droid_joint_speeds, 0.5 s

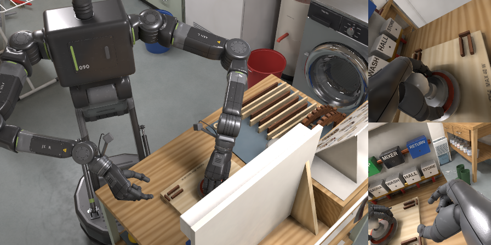R joints 77 27 -93 93 32 -29 119, 557 77 1008, 4 82 -57, 100 -5 0, 30, tips 15 16 124, 15 78 126, 7 44 74, -10 40 66, -21 39 60. L joints 67 59 -79 87 87 -44 -15, 534 300 909, 1 0 -100, -79 61 0, 70, tips 15 -7 125, 22 -90 126, 4 -93 125, -12 -86 121, -28 -89 109. Torso joints 346. Base. Camera 1331 5 2107, -67 17 -72, 27 96 -2

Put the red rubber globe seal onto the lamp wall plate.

[0.00, 0.00, 0.00, 0.00, 0.00, 0.00, 0.00, 0.68, 0.000, 0.000, 0.000, 0.000, 0.000, 0.000, 0.000, 0.000, 0.000, 0.000, 0.000, 0.000, 0.000, 0.000, 0.000, -0.01, 0.00, 0.00, -0.01, 0.01, 0.00, -0.01, 0.05, -0.004, 0.085, 0.005, 0.000, -0.049, -0.001, 0.000, -0.042, 0.001, 0.000, -0.034, 0.001, 0.000, -0.026, -0.011, 0.000, 0.000, 0.000, 0.000]
